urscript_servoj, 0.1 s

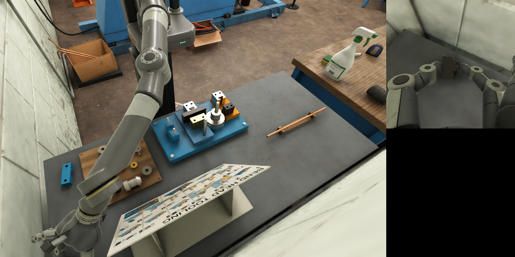R joints 15 97 -82 33 55 44 107, 791 -577 48, 29 -64 -71, -91 -41 0, 29, tips 0 -27 175, 30 115 165, 0 25 177, -30 115 165. Torso joints 836. Base. Camera 967 -287 729, -51 29 -81, 47 88 2
servoj([0.2626, 1.6845, -1.4225, 0.5722, 0.9587, 0.7731, 1.8719])
rq_move(206)
set_thumb([0.000, -0.027, 0.175])
set_index([0.030, 0.115, 0.165])
set_middle([0.000, 0.025, 0.177])
set_ring([-0.030, 0.115, 0.165])
set_torso([0.836])
set_base([0.000, 0.000, 0.0000])

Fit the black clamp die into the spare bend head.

servoj([0.2195, 1.6244, -1.3885, 0.6668, 0.9637, 0.7781, 1.7924])
rq_move(231)
set_thumb([0.000, -0.001, 0.165])
set_index([0.030, 0.107, 0.170])
set_middle([0.000, -0.014, 0.159])
set_ring([-0.030, 0.107, 0.170])
set_base([0.000, 0.000, -0.0003])
